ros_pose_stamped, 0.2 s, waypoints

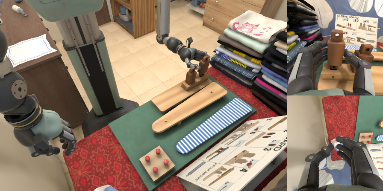R 584 -170 294, 0 0 -100, -16 99 0, 6, tips 0 -13 145, 23 11 146, 0 11 146, -23 11 146. L 349 497 132, 99 16 0, 16 -99 0, 34, tips 0 28 145, 23 -24 147, 0 -24 146, -23 -24 147. Camera 868 -22 730, -61 22 -76, 41 91 -6
right_pose: {position: {x: 0.5844, y: -0.1705, z: 0.2941}, orientation: {x: 0.078, y: -0.997, z: -0.002, w: 0.001}}
right_gripper: {position: 0.0057}
right_thumb: {thumb_x: 0.0000, thumb_y: -0.0128, thumb_z: 0.1447}
right_index: {index_x: 0.0230, index_y: 0.0106, index_z: 0.1461}
right_middle: {middle_x: 0.0000, middle_y: 0.0106, middle_z: 0.1461}
right_ring: {ring_x: -0.0230, ring_y: 0.0106, ring_z: 0.1461}
left_pose: {position: {x: 0.3492, y: 0.4971, z: 0.1321}, orientation: {x: -0.705, y: -0.056, z: -0.705, w: 0.055}}
left_gripper: {position: 0.0341}
left_thumb: {thumb_x: 0.0000, thumb_y: 0.0276, thumb_z: 0.1446}
left_index: {index_x: 0.0230, index_y: -0.0243, index_z: 0.1466}
left_middle: {middle_x: 0.0000, middle_y: -0.0241, middle_z: 0.1465}
left_ring: {ring_x: -0.0230, ring_y: -0.0240, ring_z: 0.1466}

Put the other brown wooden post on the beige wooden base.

right_gripper: {position: 0.0059}
right_thumb: {thumb_x: 0.0000, thumb_y: -0.0127, thumb_z: 0.1448}
right_index: {index_x: 0.0230, index_y: 0.0109, index_z: 0.1462}
right_middle: {middle_x: 0.0000, middle_y: 0.0109, middle_z: 0.1462}
right_ring: {ring_x: -0.0230, ring_y: 0.0109, ring_z: 0.1462}
left_pose: {position: {x: 0.3498, y: 0.4964, z: 0.1313}, orientation: {x: -0.707, y: -0.053, z: -0.703, w: 0.058}}
left_gripper: {position: 0.0195}
left_thumb: {thumb_x: 0.0000, thumb_y: 0.0062, thumb_z: 0.1372}
left_index: {index_x: 0.0230, index_y: -0.0107, index_z: 0.1428}
left_middle: {middle_x: 0.0000, middle_y: -0.0117, middle_z: 0.1433}
left_ring: {ring_x: -0.0230, ring_y: -0.0113, ring_z: 0.1428}
